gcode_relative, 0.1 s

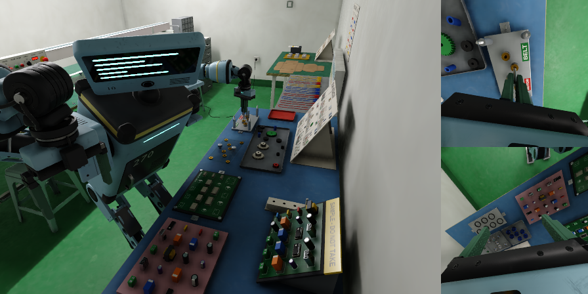R 378 -395 345, 0 0 -100, 0 100 0, 110. L 120 647 92, 0 0 -100, -100 9 0, 6. Base. Camera 843 -562 682, -51 69 -51, 81 58 -2

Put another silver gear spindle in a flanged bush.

T2 G91 G1 X0.0 Y0.0 Z-1.5 A0.0 B0.0 C0.0 S0.4
